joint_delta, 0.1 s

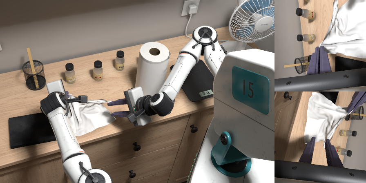R joints 100 51 -108 136 -139 87 31, 488 -218 921, 71 -15 -69, 57 -44 69, 30. L joints 91 -7 -93 35 -64 48 -106, 666 -175 950, 29 -67 -69, -54 48 -69, 2. Torso joints 307. Camera 176 516 1962, 19 -62 -76, -92 -39 9

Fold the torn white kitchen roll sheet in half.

R504514507494518489494503 L500500500500500500500501
